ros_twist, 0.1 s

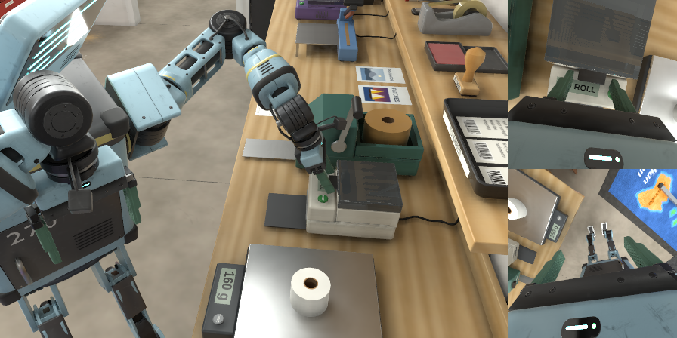R 366 12 1286, 0 0 -100, 0 -100 0, 110. L 294 596 1032, 33 33 -88, 70 -71 0, 66. Camera 853 -75 1753, -62 48 -63, 62 79 -1

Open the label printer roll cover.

right_twist: {linear: {x: 0.000, y: 0.000, z: 0.000}, angular: {x: 0.00, y: 0.00, z: 0.00}}
right_gripper: {position: 0.110}
left_twist: {linear: {x: 0.010, y: 0.008, z: -0.009}, angular: {x: 0.00, y: 0.00, z: 0.00}}
left_gripper: {position: 0.066}
